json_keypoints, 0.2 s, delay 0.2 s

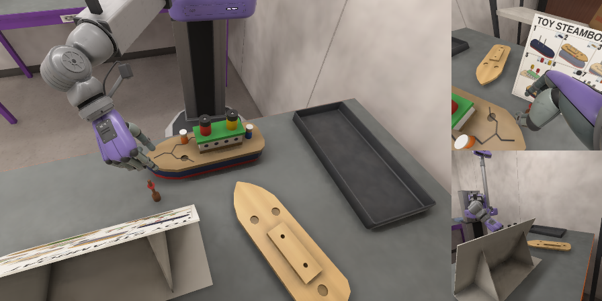R 761 -187 144, -14 42 -90, 99 13 -10, 21, tips 16 20 122, 15 75 123, 6 36 87, -8 32 78, -18 32 70. Base. Camera 1102 -80 574, -61 11 -79, 17 99 1
{"arm": {"points": [778.3, -236.9, 251.7, 741.0, -189.6, 146.0, 781.3, -184.2, 142.0], "thumb": [15.6, 19.9, 122.1], "index": [15.2, 75.2, 123.3], "middle": [6.0, 36.4, 87.1], "ring": [-8.2, 31.8, 78.2], "little": [-18.1, 32.4, 70.2]}, "base": [0.0, 0.0, 0.000]}

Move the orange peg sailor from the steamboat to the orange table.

{"arm": {"points": [684.3, -183.1, 254.8, 655.3, -135.6, 146.6, 695.1, -130.2, 145.8], "thumb": [15.5, 19.4, 122.1], "index": [15.2, 75.3, 123.0], "middle": [5.7, 35.8, 86.6], "ring": [-8.2, 31.8, 77.8], "little": [-17.9, 32.8, 70.8]}, "base": [-0.1, 0.0, 0.000]}
